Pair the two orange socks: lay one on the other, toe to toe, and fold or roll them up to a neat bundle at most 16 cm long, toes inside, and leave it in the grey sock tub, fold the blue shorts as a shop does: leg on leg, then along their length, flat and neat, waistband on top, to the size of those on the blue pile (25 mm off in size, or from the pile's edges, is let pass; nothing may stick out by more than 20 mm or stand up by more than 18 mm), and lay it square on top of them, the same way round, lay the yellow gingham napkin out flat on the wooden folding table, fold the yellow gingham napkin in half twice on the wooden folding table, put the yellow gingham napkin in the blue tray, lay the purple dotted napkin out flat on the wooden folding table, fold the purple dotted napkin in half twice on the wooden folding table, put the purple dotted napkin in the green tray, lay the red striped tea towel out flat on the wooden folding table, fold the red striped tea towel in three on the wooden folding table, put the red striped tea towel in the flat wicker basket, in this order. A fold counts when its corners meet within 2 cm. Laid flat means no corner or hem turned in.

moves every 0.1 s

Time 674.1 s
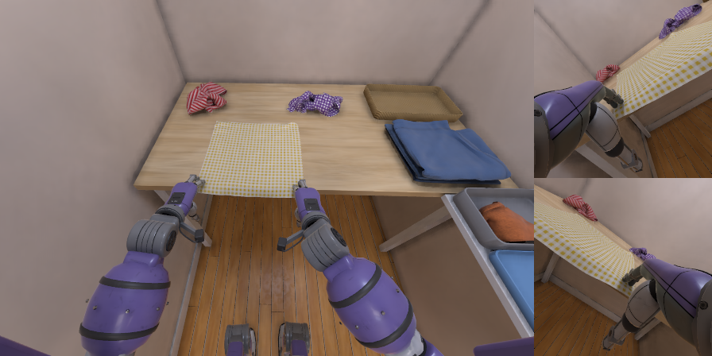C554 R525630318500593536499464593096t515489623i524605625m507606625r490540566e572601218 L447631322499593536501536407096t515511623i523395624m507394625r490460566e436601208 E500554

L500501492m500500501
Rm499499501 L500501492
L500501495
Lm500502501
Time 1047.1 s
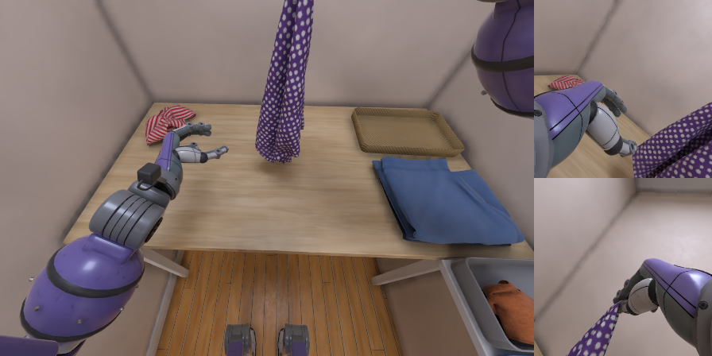C554 R513506348452557567467418547000t513540625i524549625m507552626r490543556e601543283 L470573328572530563563509423055t515488624i523418625m506419626r490460566e415595223 E500554

hold
hold
hold
hold
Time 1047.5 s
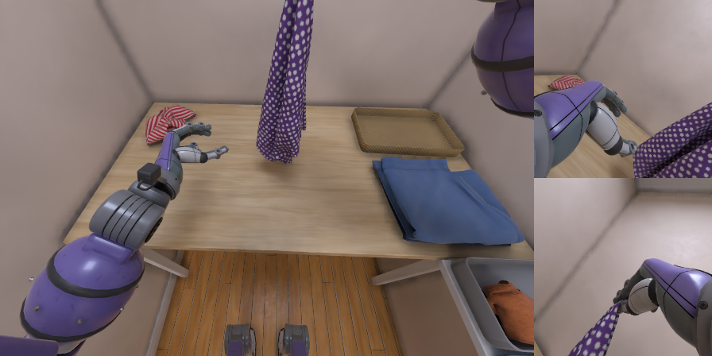C554 R513506348452557567467418547000t513540625i524549625m507552626r490543556e601543283 L470573328572530563563509423055t515488624i523418625m506419626r490460566e415595223 E500554

hold
hold
hold
hold
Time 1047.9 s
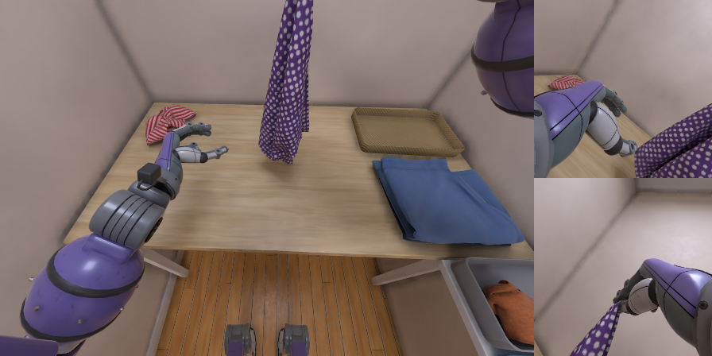C554 R513506348452557567467418547000t513540625i524549625m507552626r490543556e601543283 L470573328572530563563509423055t515488624i523418625m506419626r490460566e415595223 E500554

hold
hold
hold
hold
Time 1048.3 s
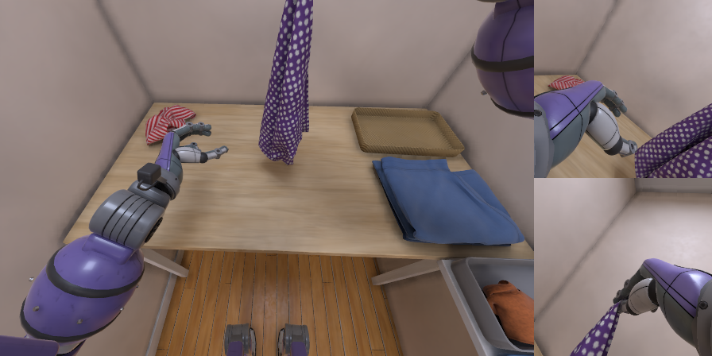C554 R513506348452557567467418547000t513540625i524549625m507552626r490543556e601543283 L470573328572530563563509423055t515488624i523418625m506419626r490460566e415595223 E500554

hold
hold
hold
hold
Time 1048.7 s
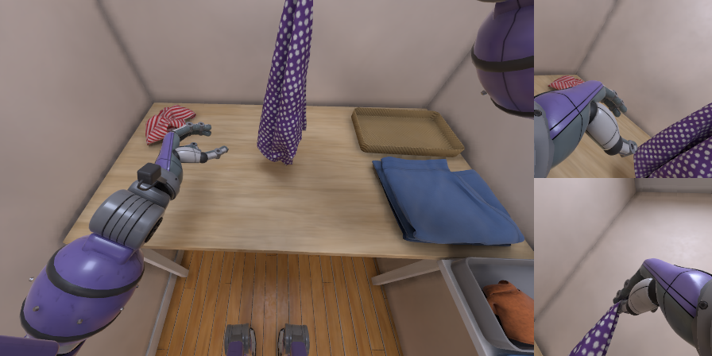C554 R513506348452557567467418547000t513540625i524549625m507552626r490543556e601543283 L470573328572530563563509423055t515488624i523418625m506419626r490460566e415595223 E500554

hold
hold
hold
hold
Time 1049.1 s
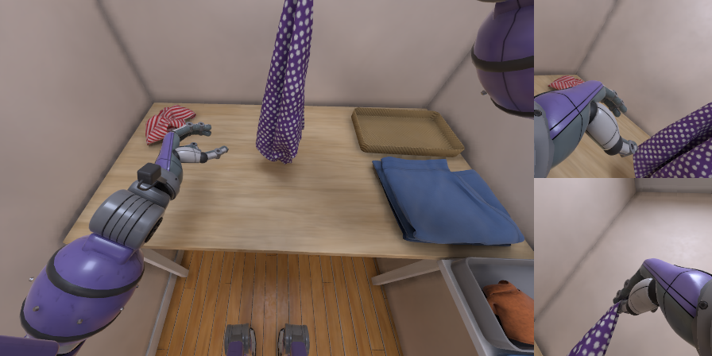C554 R513506348452557567467418547000t513540625i524549625m507552626r490543556e601543283 L470573328572530563563509423055t515488624i523418625m506419626r490460566e415595223 E500554

hold
hold
hold
hold
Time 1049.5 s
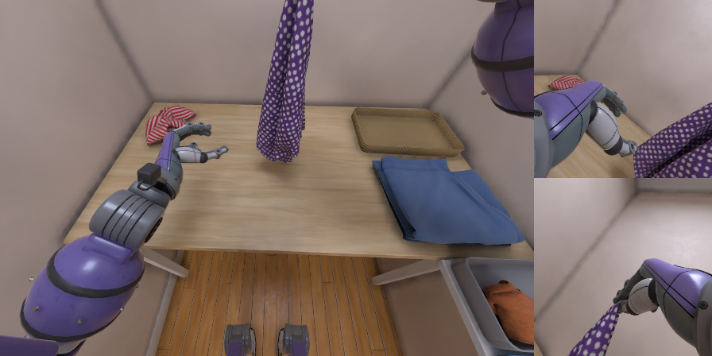C554 R513506348452557567467418547000t513540625i524549625m507552626r490543556e601543283 L470573328572530563563509423055t515488624i523418625m506419626r490460566e415595223 E500554

hold
hold
hold
hold
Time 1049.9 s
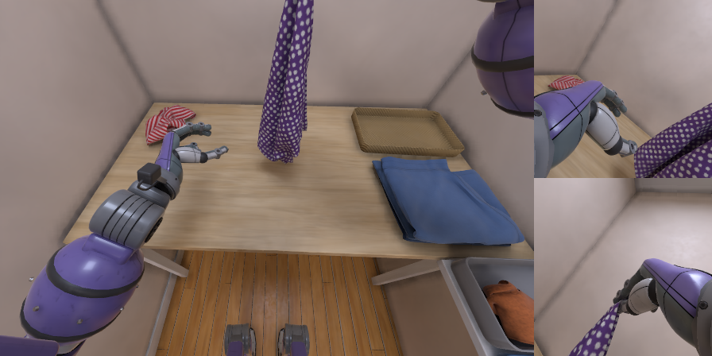C554 R513506348452557567467418547000t513540625i524549625m507552626r490543556e601543283 L470573328572530563563509423055t515488624i523418625m506419626r490460566e415595223 E500554

hold
hold
hold
hold
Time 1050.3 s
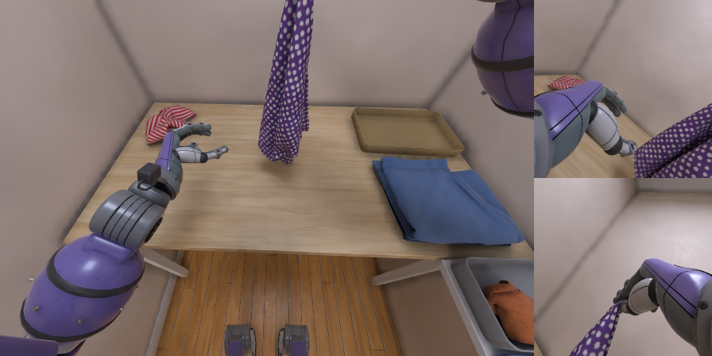C554 R513506348452557567467418547000t513540625i524549625m507552626r490543556e601543283 L470573328572530563563509423055t515488624i523418625m506419626r490460566e415595223 E500554

hold
hold
hold
hold
hold
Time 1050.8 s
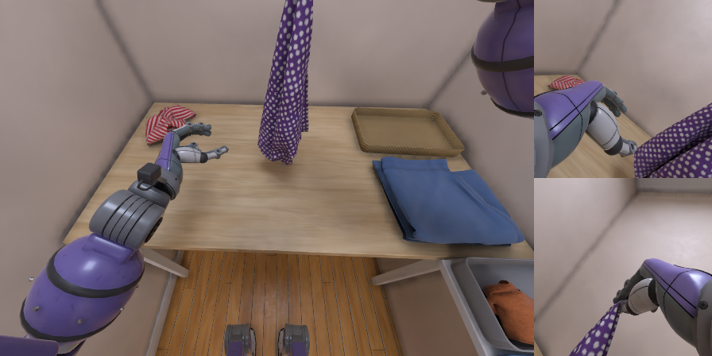C554 R513506348452557567467418547000t513540625i524549625m507552626r490543556e601543283 L470573328572530563563509423055t515488624i523418625m506419626r490460566e415595223 E500554

hold
hold
hold
hold
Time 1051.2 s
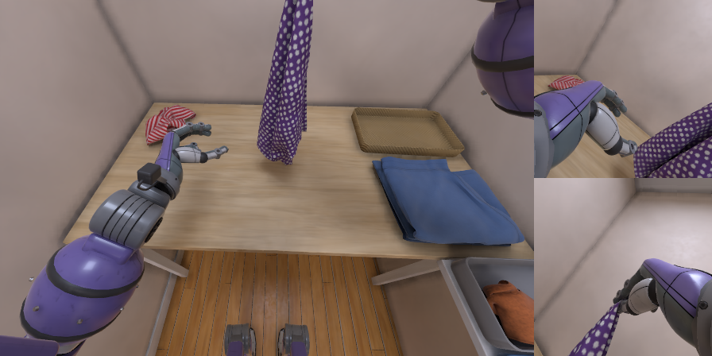C554 R513506348452557567467418547000t513540625i524549625m507552626r490543556e601543283 L470573328572530563563509423055t515488624i523418625m506419626r490460566e415595223 E500554

hold
hold
hold
hold
hold
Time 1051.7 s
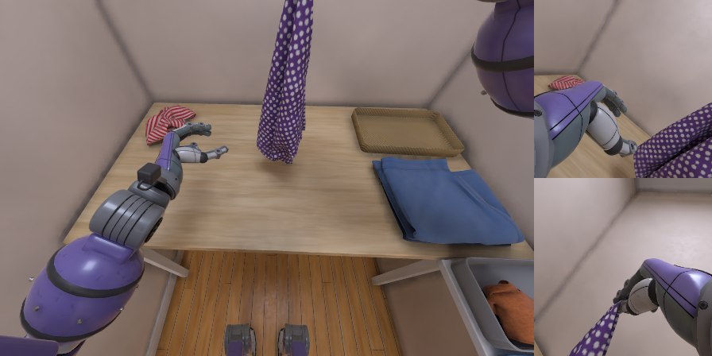C554 R513506348452557567467418547000t513540625i524549625m507552626r490543556e601543283 L470573328572530563563509423055t515488624i523418625m506419626r490460566e415595223 E500554

hold
hold
hold
hold
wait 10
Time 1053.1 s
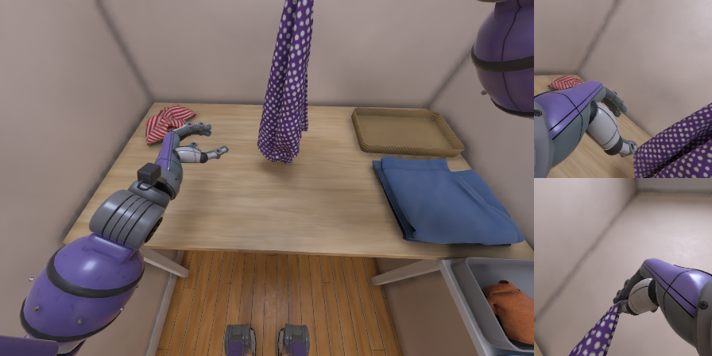C554 R513506348452557567467418547000t513540625i524549625m507552626r490543556e601543283 L470573328572530563563509423055t515488624i523418625m506419626r490460566e415595223 E500554

hold
hold
hold
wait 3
L503503501500502499500t500499500m500501500
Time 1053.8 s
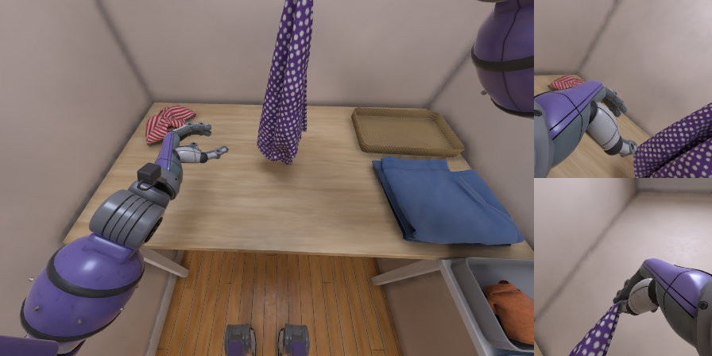C554 R513506348452557567467418547000t513540625i524549625m507552626r490543556e601543283 L471573328572530562563509423055t515488624i523418625m506419626r490460566e415595223 E500554

L507506502500504498500t500490499i500504500m500504499r500500499
L511511504500507496500t500497500i500502500m500502500r500500501
L514515505500509496500t500495500i500503500m500503500r500501500
L515516506500510496500t501486498i500508499m500508498r500500498
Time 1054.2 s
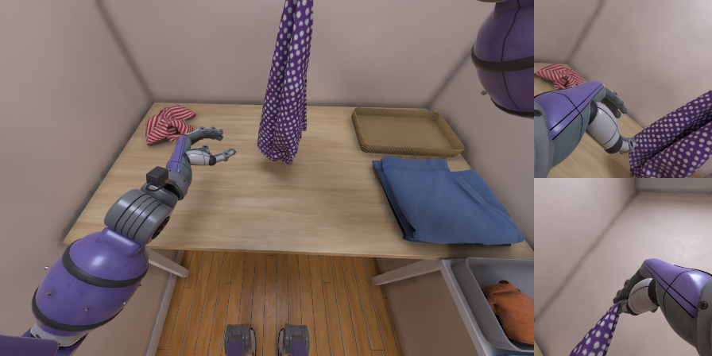C554 R513506348452557567467418547000t513540625i524549625m507552626r490543556e601543283 L476578330580526554554506416045t515482624i523422625m506422625r490460566e413594224 E500554

L516516506500510495500t500498500i500501500m500501500r500500499
L516515505500510495500t500505501r500500501
L517515505500509496500t499509501i500497501
L517514505500509496500
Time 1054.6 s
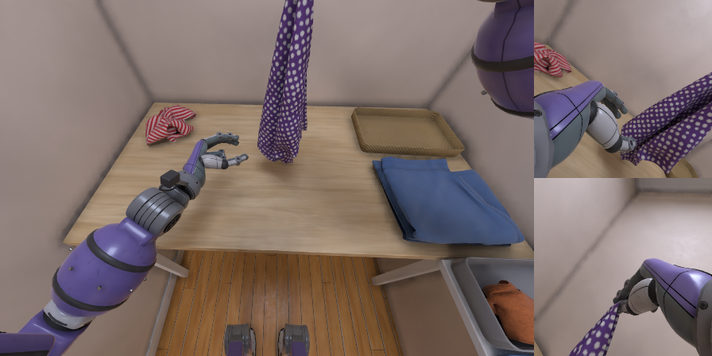C554 R513506348452557567467418547000t513540625i524549625m507552626r490543556e601543283 L484585332588520542542503410046t515483624i523422625m506423625r490460566e411593228 E500554

L519514504499509496500
L518512504500508496500
L518512504500508497500
L515510503500507497500
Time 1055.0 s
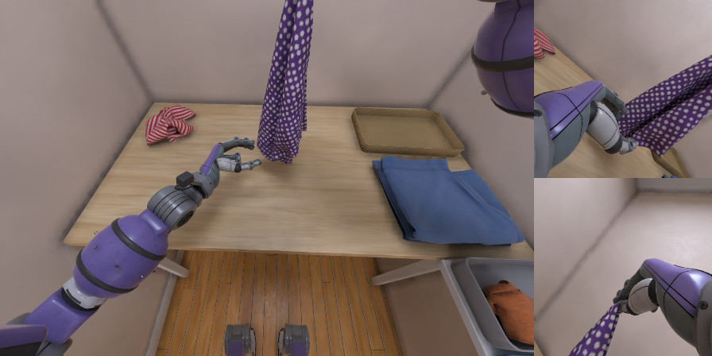C554 R513506348452557567467418547000t513540625i524549625m507552626r490543556e601543283 L492590333594515531531501405047t515484624i523423626m506423625r490460566e411592235 E500554

L510507502500505498500
L505503501
hold
L501500499
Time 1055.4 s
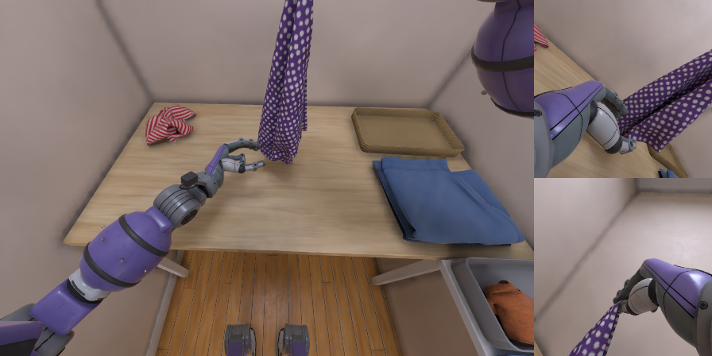C554 R513506348452557567467418547000t513540625i524549625m507552626r490543556e601543283 L494591334595514528528500404047t515484624i523423626m506423625r490460566e410591238 E500554

hold
hold
L502501501
L506502501
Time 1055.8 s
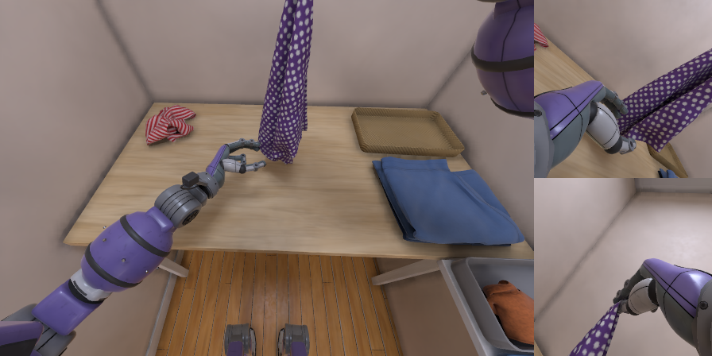C554 R513506348452557567467418547000t513540625i524549625m507552626r490543556e601543283 L495591334595514528528500404047t515484624i523423626m506423625r490460566e411592238 E500554

L509502501
L511503501
L512503502
L512503502
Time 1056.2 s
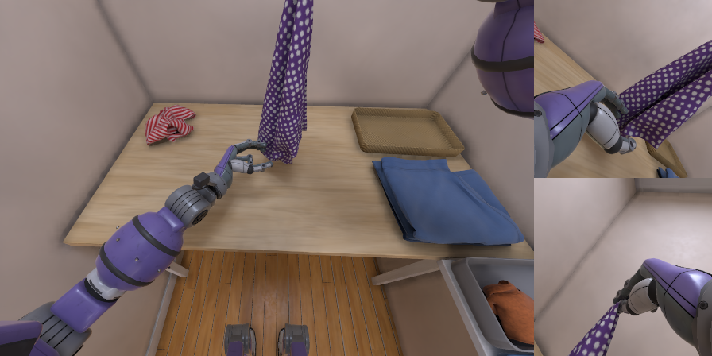C554 R513506348452557567467418547000t513540625i524549625m507552626r490543556e601543283 L499592334595514528528500404047t515484624i523423626m506423625r490460566e415594238 E500554

L513502501
L513501501
L513501501
L512501501
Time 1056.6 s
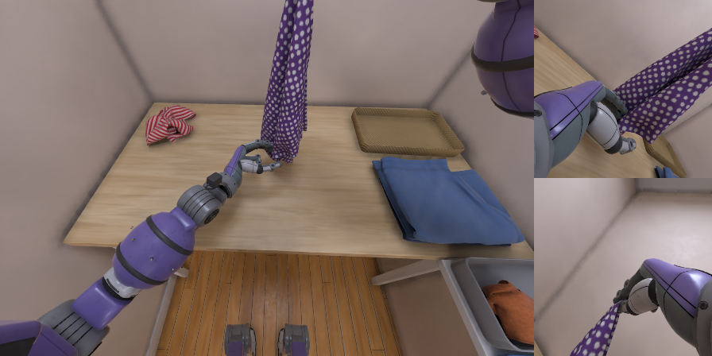C554 R513506348452557567467418547000t513540625i524549625m507552626r490543556e601543283 L505593335595514528528500404047t515484624i523423626m506423625r490460566e420597239 E500554

L509501501
L507501501
L504501500
hold
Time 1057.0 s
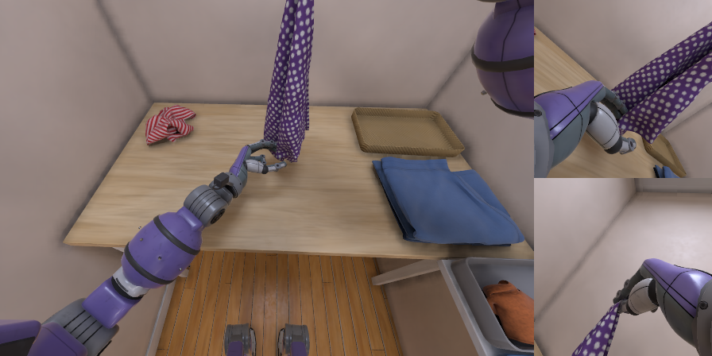C554 R513506348452557567467418547000t513540625i524549625m507552626r490543556e601543283 L508594335595514528528500404047t515484624i523423626m506423625r490460566e424598240 E500554

hold
hold
hold
Lt500497500i500503500m500502500
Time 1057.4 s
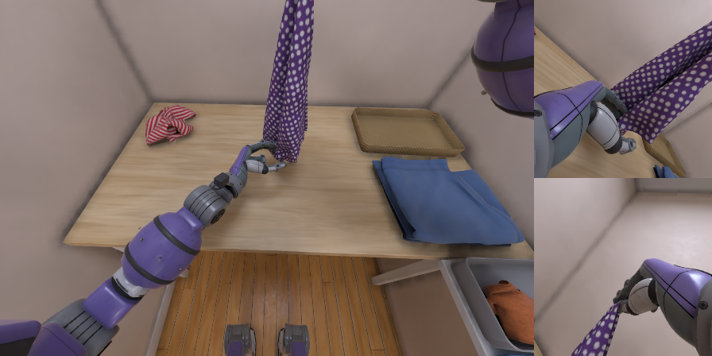C554 R513506348452557567467418547000t513540625i524549625m507552626r490543556e601543283 L508593335595514528528500404046t515484624i523423626m506423625r490460566e424598240 E500554

Lt500494500i500506500m500505500
Li500506500m500505500
Lt500496500i500506500m500505500
Lt500496500i500506500m500505500
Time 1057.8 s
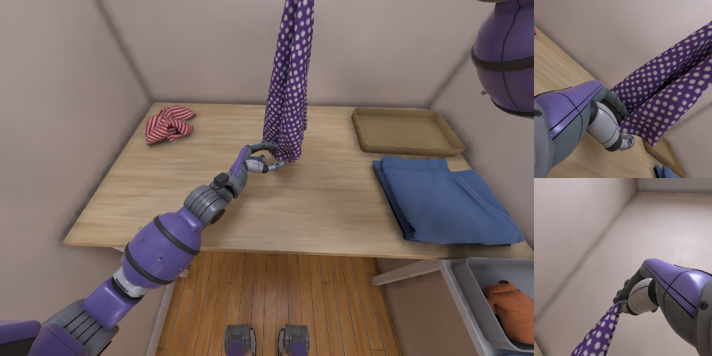C554 R513506348452557567467418547000t513540625i524549625m507552626r490543556e601543283 L508593335595514528528500404033t515478624i523430626m506429625r490460566e424598240 E500554

Li500506500m500505500
Lt500496500i500506500m500505500
Lt500496500i500506500m500505500
Lt500496500i500506500m500505500
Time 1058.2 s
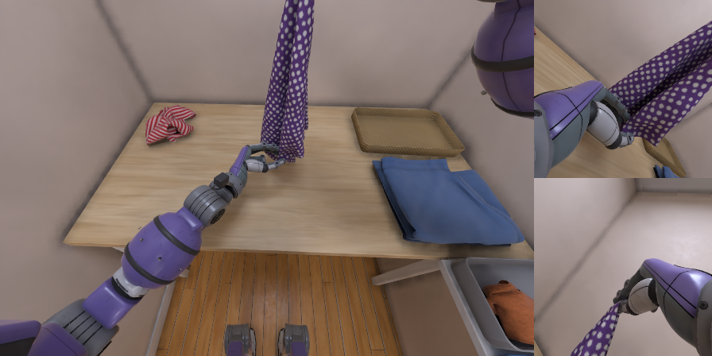C554 R513506348452557567467418547000t513540625i524549625m507552626r490543556e601543283 L508593335595514528528500404021t515473624i523438626m506436625r490460566e424598240 E500554

Lt500496500i500506500m500505500
Lt500495500i500506500m500505500
Lt500495500i500507499m500505500
Lt500495500i500507499m500505500
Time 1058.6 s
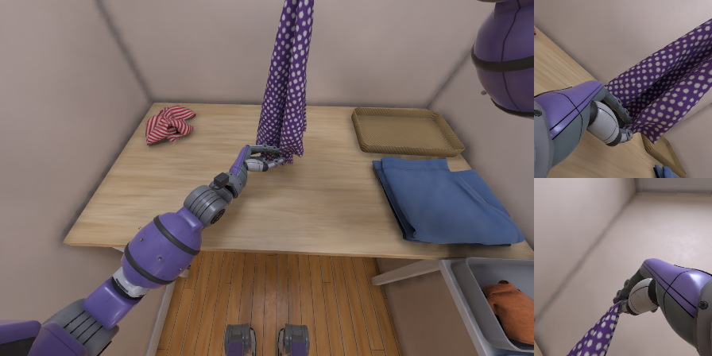C554 R513506348452557567467418547000t513540625i524549625m507552626r490543556e601543283 L508593335595514528528500404009t515467624i524446625m506442625r490460566e424598240 E500554

Lt500495500i500506500m500505500
Lt500495500i500505500m500505500
Lt500495500i500504499m500505500
Lt500495500m500506500
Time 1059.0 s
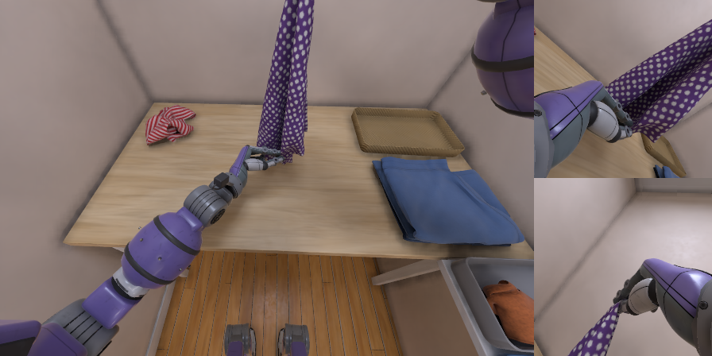C554 R513506348452557567467418547000t513540625i524549625m507552626r490543556e601543283 L508593335595514528528500404000t515465625i524452625m506447626r490460566e424598240 E500554

Lm500506499
Lt500492498i499503499m500503498
Lt501485495i498505498m499505497r500499498
Lt502479493i497508497m499508496r500500497
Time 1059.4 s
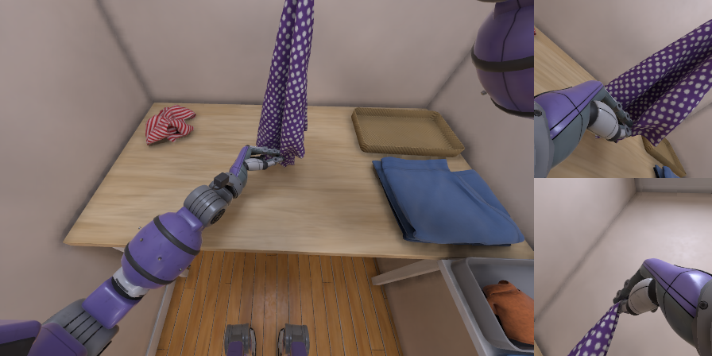C554 R513506348452557567467418547000t513540625i524549625m507552626r490543556e601543283 L508593335595514528528500404000t514463625i524452625m506451625r490459565e424598240 E500554

Lt502478492i497510496m499508496r500500497
Lr500500497
Lr500500497
Li495508497r500500497
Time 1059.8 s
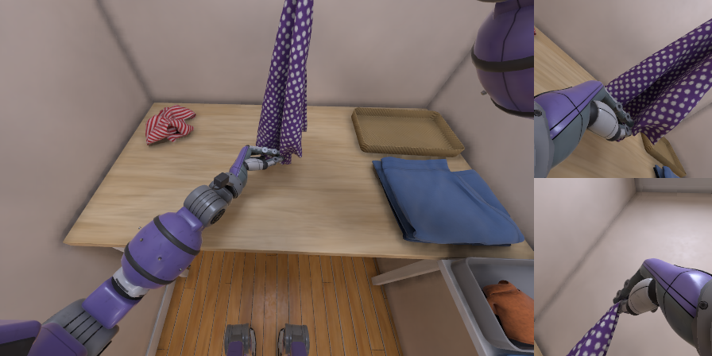C554 R513506348452557567467418547000t513540625i524549625m507552626r490543556e601543283 L508593335595514528528500404000t514463625i526453625m506452625r490460561e424598240 E500554

Lr500500497
Lr500499497
Li497509496
Lr500499498
